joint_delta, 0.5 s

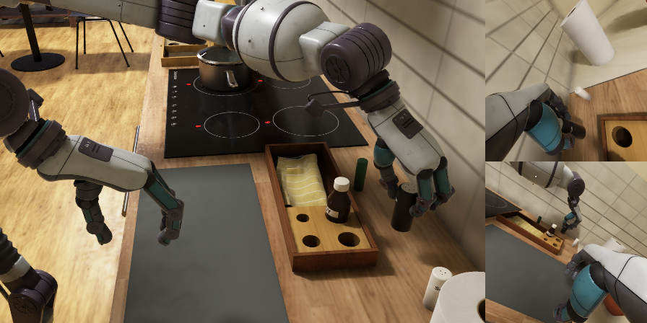R joints 50 54 -38 135 40 -82 45, 573 -170 1053, 9 3 -100, 96 26 10, 68, tips 21 13 154, 30 102 155, 6 102 154. L joints 90 17 -72 59 56 -57 -1, 969 31 1030, 16 20 -97, -79 62 0, 27, tips 21 -32 153, 30 -81 155, 6 -79 154. Torso joints 529. Base. Camera 840 -619 1483, -19 82 -53, 97 23 0

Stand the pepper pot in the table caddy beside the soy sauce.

R500500500500500500500501t500500500i500500500m500500500 L498508472591383412742485t501485497i499510497m500504498 B500500500
